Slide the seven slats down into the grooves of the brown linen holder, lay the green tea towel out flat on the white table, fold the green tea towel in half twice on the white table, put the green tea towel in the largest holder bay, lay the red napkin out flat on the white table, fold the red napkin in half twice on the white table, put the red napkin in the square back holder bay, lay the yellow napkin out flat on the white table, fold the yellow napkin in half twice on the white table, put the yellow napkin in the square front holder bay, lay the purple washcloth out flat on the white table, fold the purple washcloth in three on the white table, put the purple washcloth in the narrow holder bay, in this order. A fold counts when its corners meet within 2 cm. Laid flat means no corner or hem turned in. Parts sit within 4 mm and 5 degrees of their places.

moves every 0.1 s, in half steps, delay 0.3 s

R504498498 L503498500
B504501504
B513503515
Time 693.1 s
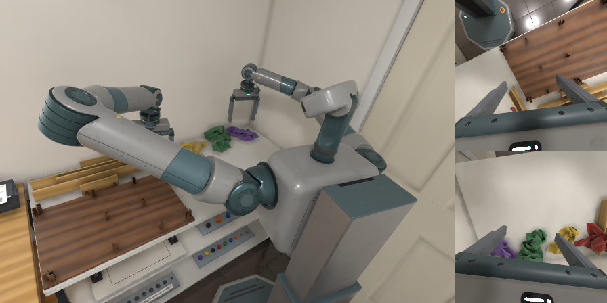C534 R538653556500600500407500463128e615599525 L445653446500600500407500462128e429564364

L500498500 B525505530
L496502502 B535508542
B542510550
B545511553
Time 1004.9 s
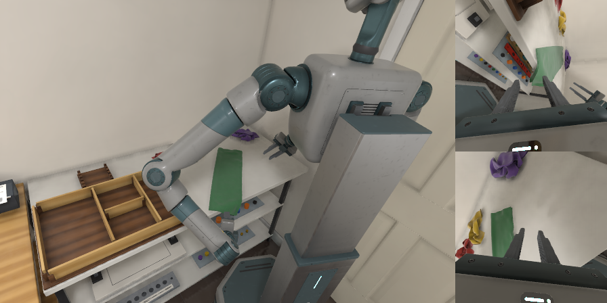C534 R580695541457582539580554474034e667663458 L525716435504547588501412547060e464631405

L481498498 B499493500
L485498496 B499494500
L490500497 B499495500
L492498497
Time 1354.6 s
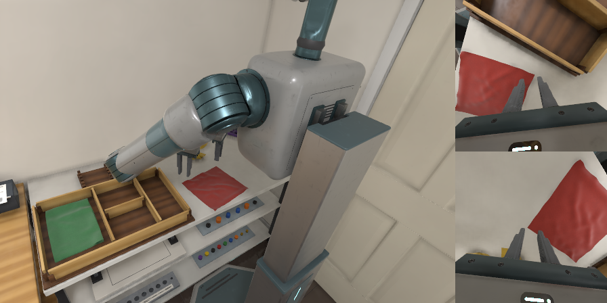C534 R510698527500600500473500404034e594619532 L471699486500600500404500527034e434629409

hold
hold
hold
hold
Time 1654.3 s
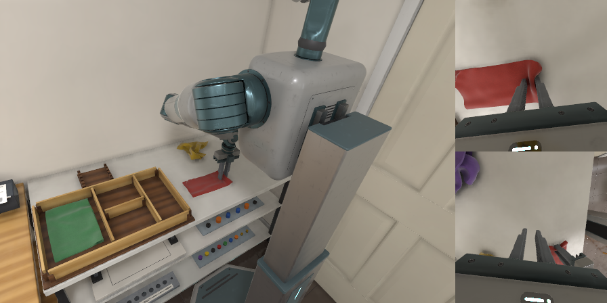C534 R537685561503597474529475408022e611595546 L519715505497600499583504555023e464602462

hold
L490508490496500505496
L488508489
L490508490498500506496
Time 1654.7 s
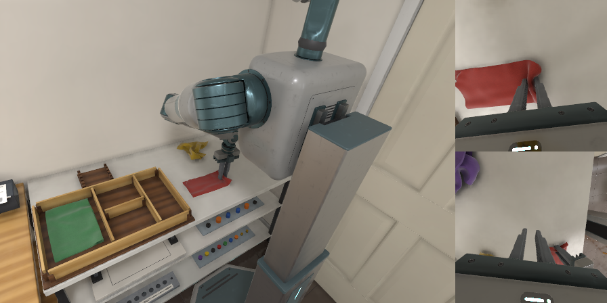C534 R538685561503597474530475408022e611595546 L519715505496600498583504555018e464602462

L488506489498500506500
L488506489498500506496
L488504489495500506500
L490504490496500505497
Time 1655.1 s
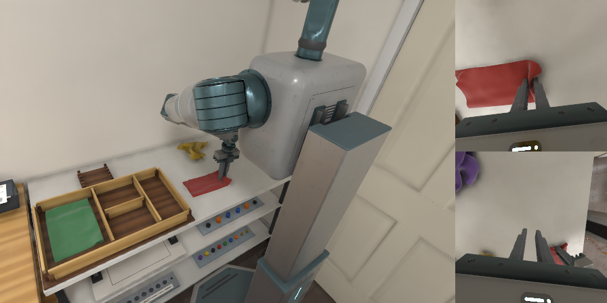C534 R537685561503597474530475408022e610595546 L518715504495600497583505555014e465602462

L490504490496500505500
L492504491498500503497
hold
hold
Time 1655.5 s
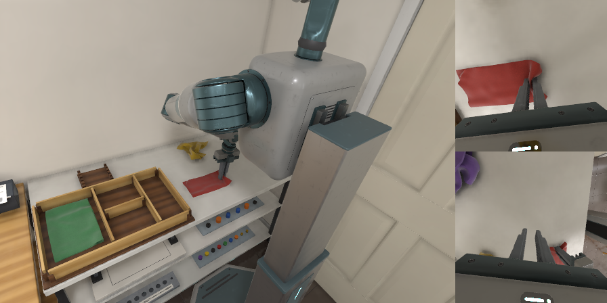C534 R537685561503597474530475408022e610595546 L518715504494600496583507555009e465601463

hold
L495502494
L495498494502500501500
L493494492501500498500
L495486494504500495500
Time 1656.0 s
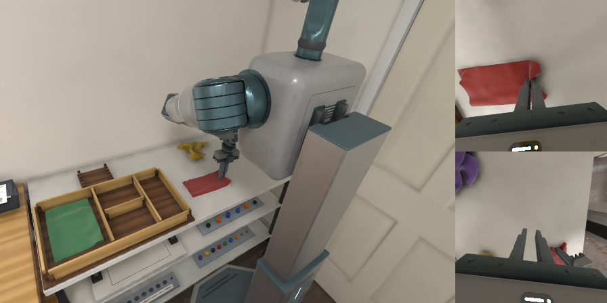C534 R537685561503597474530475408022e610595546 L517715503493600496583508555005e466601463

L495478496506500492495
L495472496507500490500
L494470495507500490500
L495470494504500491500
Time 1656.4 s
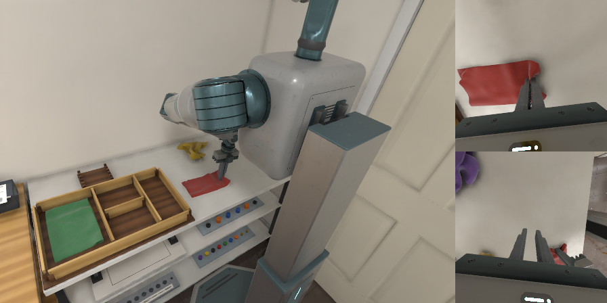C534 R537685561503597474530475408022e611595546 L516714503494600496583507555003e464601462

L492470491504500491500
L493470492504500491500
L492472491505500494500
L493476492504502495500
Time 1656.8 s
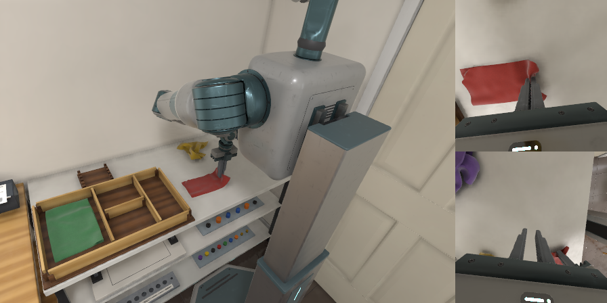C534 R537685561503597474530475408022e611595546 L516710503498600500583502555003e457598460

L495484494502502497500
L496490495
hold
hold
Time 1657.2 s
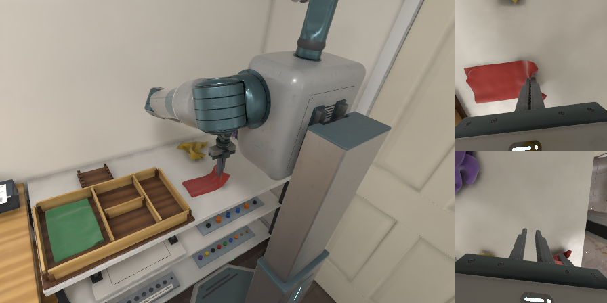C534 R537685561503597474530475408022e611595546 L514705502503600503583496555003e451596459

hold
hold
hold
hold
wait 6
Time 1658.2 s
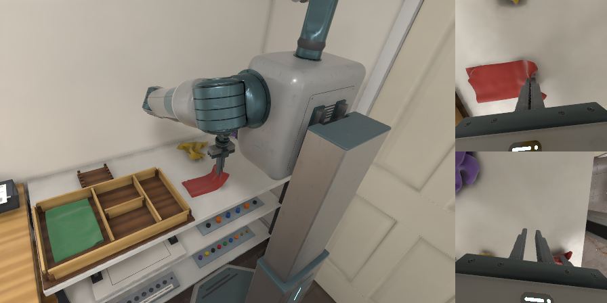C534 R537685561503597474530475408022e611595546 L514704501504600503584495555003e450595458

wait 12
L498494496501498498500
L495490496502498497500
L490484493503498492500
L486480489504498491500
L483478487506500489500e460484480
L482476484506500489500
L479478481506500489500
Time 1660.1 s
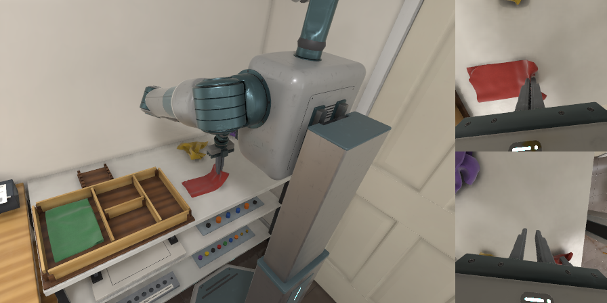C534 R537685561503597474530475408022e611595546 L513703501506600504583493555003e448594457

L476482482506500489500
L473486482506500489500
L473488482506500489500
L473490482508500489500
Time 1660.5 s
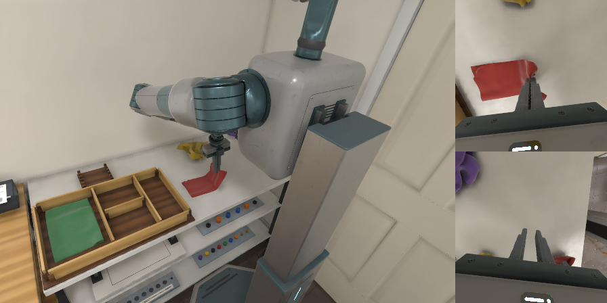C534 R537685561503597474530475408022e611595546 L510700499511599507582487555003e441592453

L475492481508500489500
L474494478508500489500
L474496478507500488500
L473498479508500486500
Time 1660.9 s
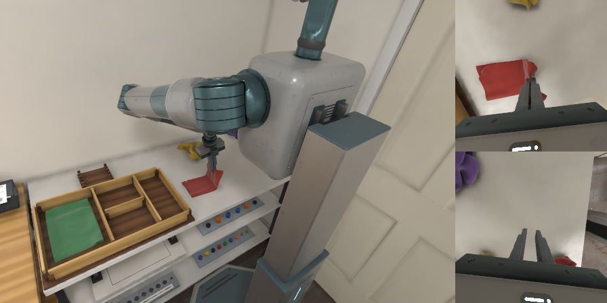C534 R537685561503597474530475408022e611595546 L506698496517598511581480555003e433591447

L473500479508500486500
L475504481510500487500
L475506481510500487500
L475510481510500487500
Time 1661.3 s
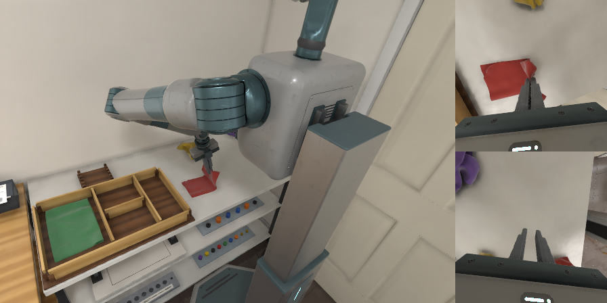C534 R537685561503597474530475408022e611595546 L501697493525596516579471553003e426591439

L475510481508500486500
L476512482508500486500
L478514483508500486500
L479518484508500486500
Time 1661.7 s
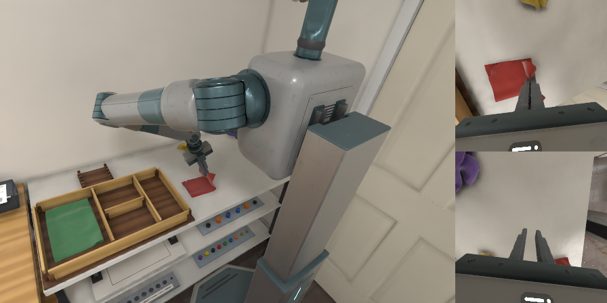C534 R537685561503597474530475408022e611595546 L497699490531593521577462551003e420593430

L482520484510500487500
L482520484510500487500
L482520484510498487500
L482522484507498488500
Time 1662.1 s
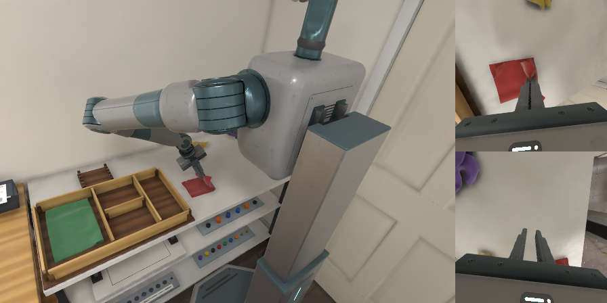C534 R537685561503597474530475408022e611595546 L493701488539589525574454549003e416595422

L484524485507500488500
L486524489507500490500
L489524492507500490500e501510488
L490518493e501516486
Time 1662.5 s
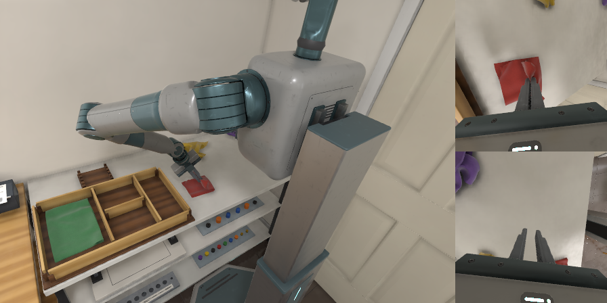C534 R537685561503597474530475408022e611595546 L490705485545584530570446548003e414597416

L492512494504500495500e501516486
L496506495
hold
hold
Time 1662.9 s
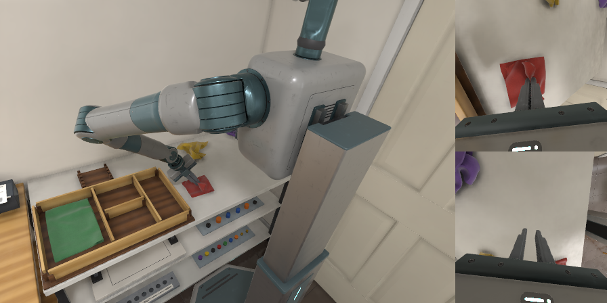C534 R537685561503597474530475408022e611594546 L488709484549581532567441545003e414598413

hold
hold
hold
L504498495
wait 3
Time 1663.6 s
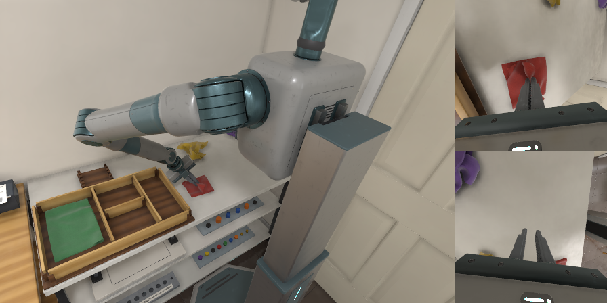C534 R537685561503597474530475408022e611595546 L487710484550580533567441545003e414600412

L505496496500500500514
L504496498500500500507
L506494499
L507494500502500501503
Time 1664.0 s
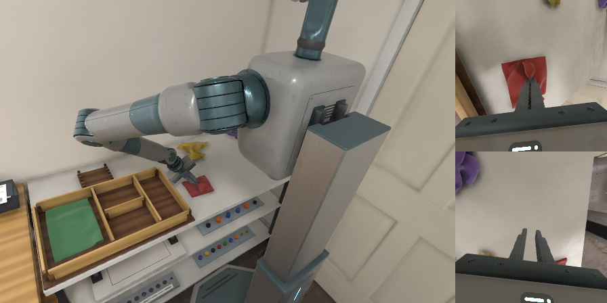C534 R537685561503597474530475408022e611595546 L488710484550580533567441545003e414600412

L509492502
L509492502501500498507
L509490502
L509490502500500500507
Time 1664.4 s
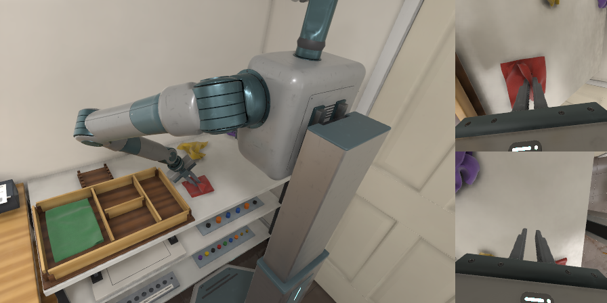C534 R537685561503597474530475408022e611595546 L488710484549581533567441545019e414600412

L510492503
L509492502500500500503
L507494500
L504494501
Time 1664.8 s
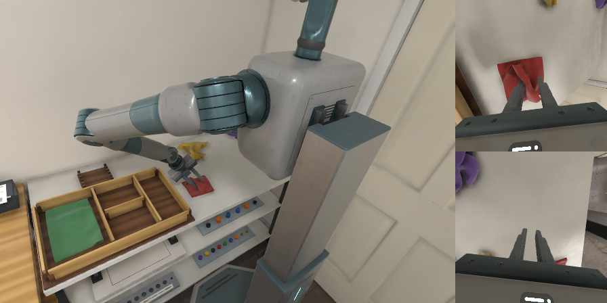C534 R537685561503597474530475408022e611595546 L489709485550580533566440545033e414600412

hold
hold
hold
L499496494
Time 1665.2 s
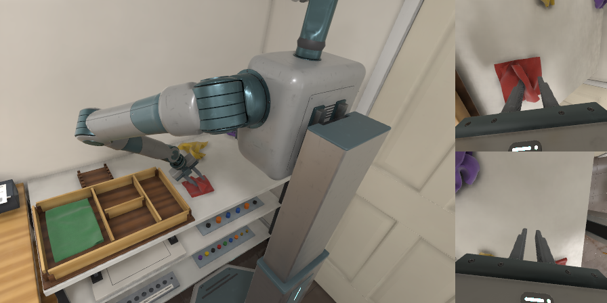C534 R537685561503597474530475408022e611595546 L491708486550580533567440545036e414600413

L496496492
L488494489
L485492486
L481490483
L479490481
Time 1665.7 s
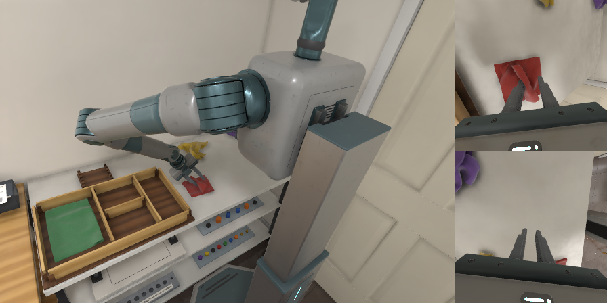C534 R537685561503597474530475408022e611595546 L490707485550580533566440545036e414600413

L479486481
L481480483
L482472484
L484466485
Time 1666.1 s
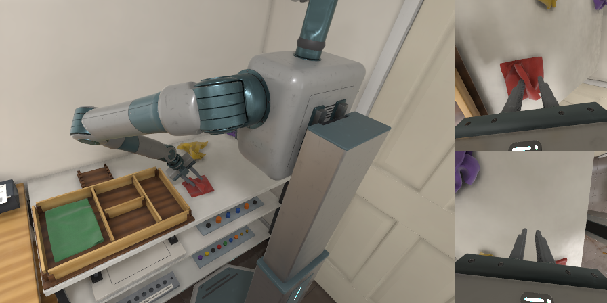C534 R537685561503597474530475408022e611595546 L487706483550580533567440545036e412598410

L485464486499500502500
L488466489498500503495
L499470494496500509500
L510476500491500516488
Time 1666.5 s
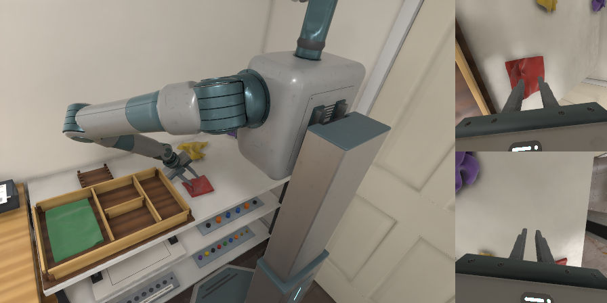C534 R537685561503597474530475408022e611595546 L484702481550580533566440545036e409594407

L521486509485500523500
L528492516481500528482
L533496523480500533500
L533498523479500534484
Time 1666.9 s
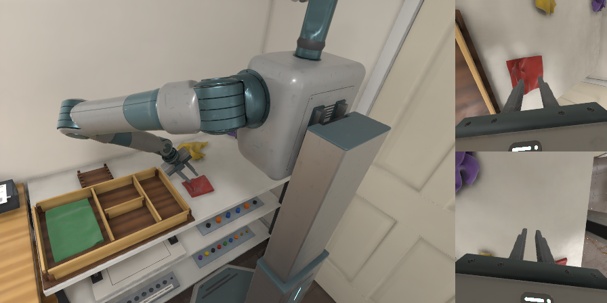C534 R537685561503597474529475408022e611595546 L483698480546583531569444546036e408591407

L534500521479500534500
L531504519480500533496
L528508516481500531500
L526512515483500529500
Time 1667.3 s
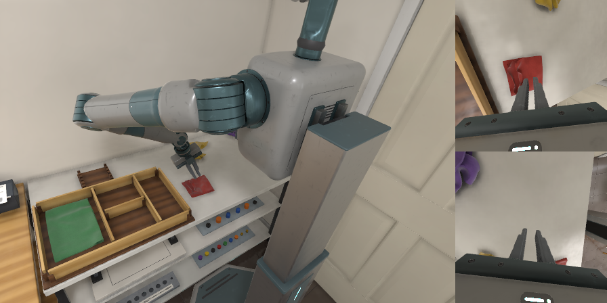C534 R537685561503597474530475408022e611595546 L487697483533592522576460551012e413590420

L526516512485500526500
L523516513486500525500
L518514509488500519500
L514508505492500514503
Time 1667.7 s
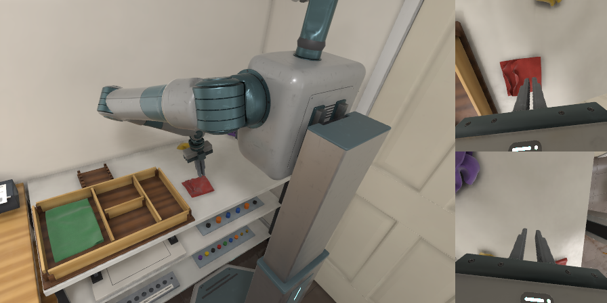C534 R537685561503597474530475408022e611595546 L492698487514599509582483555007e424590437

L507504500496500509503
L503500500499500504496
L501498498499500502500
hold
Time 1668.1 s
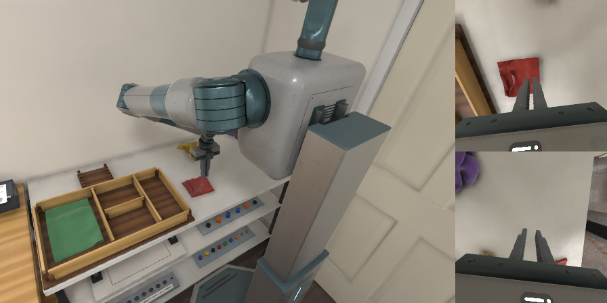C534 R537685561503597474530475408022e611595546 L496701489502600502583497556010e433591447

L500498497
hold
hold
hold
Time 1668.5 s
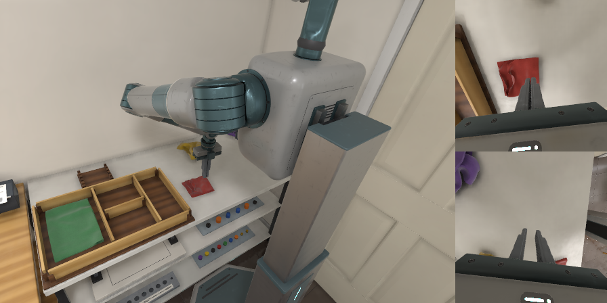C534 R537685561503597474530475408022e611595546 L496701489500600501583500556003e435591449

hold
hold
L497500498
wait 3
L500502497
L498508496499500502504
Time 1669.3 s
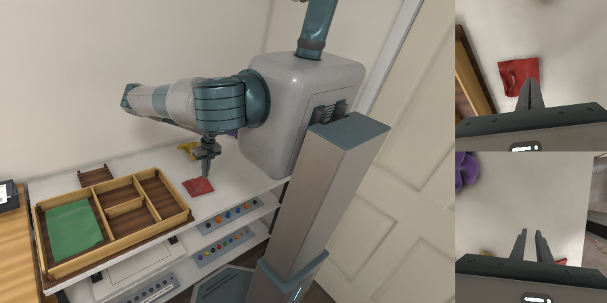C534 R537685561503597474530475408022e611595546 L496701489500600501583500556003e435591448

L497516498498500503500
L495522496498500506504
L492526497497500508500
L492528497497500508500
L494528498495500506500
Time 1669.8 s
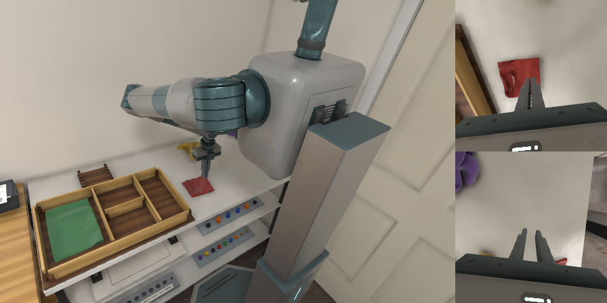C534 R537685561503597474530475408022e611595546 L496703489499600500583501556003e436591449

L495526496496500505500
L497522498
L497516498500500503500
L498512499
